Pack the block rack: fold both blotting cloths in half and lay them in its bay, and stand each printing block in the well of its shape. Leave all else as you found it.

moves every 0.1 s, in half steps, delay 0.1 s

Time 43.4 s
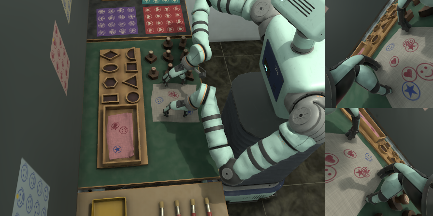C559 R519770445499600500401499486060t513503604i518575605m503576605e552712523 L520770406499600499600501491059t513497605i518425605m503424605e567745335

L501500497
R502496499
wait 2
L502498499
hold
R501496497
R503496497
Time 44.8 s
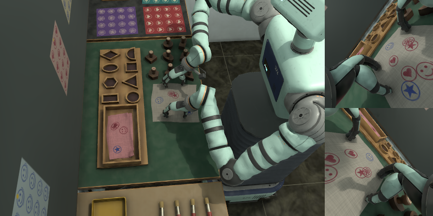C559 R519770445499600500401499486060t513503604i518575605m503576605e552713522 L520771405499600499600501491059t513497605i518425605m503424605e567745335

R502506499 L502506499
R502504499 L502504499
R502504499 L504504499
hold
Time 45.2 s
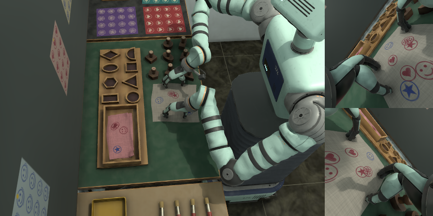C559 R519771445498600500401498486060t513503604i518575605m503576605e552714522 L520772406499600499600501491059t513497605i518425605m503424605e567745334

L501502497t500501500
hold
Lm500501500
L502500499
Lm500501501
Rm501500501 Lt499502500
hold
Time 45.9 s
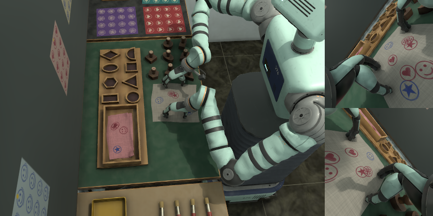C559 R519772445498600500401498486060t513503604i518575605m503576605e552714522 L521772405499600499600501491060t513497605i518425605m503424605e567745334

R504502499
Lm500502500
Rt500506500i500493500m500495500 Lt500496500i500506500m500505500
R504502499499500498500
R504500499 Li500506500m500505500
Rt500506500i500494500m500499500 Lt500496500i500505500
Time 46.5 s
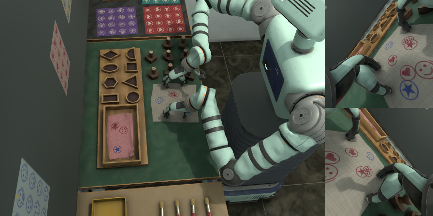C559 R519772445498600500401498486055t513505604i518569605m503575605e552714522 L520772405499600499600501491057t512496605i518430605m503424605e567745334

Rt500506500i500495500 Lt500495500i500505500m500505500
Ri500495500 Li500505500m500502500
Rt500505500i500495500 Lt500495500i500505500m501500500
Rt500505500m500499500 Lt500495500i500505500
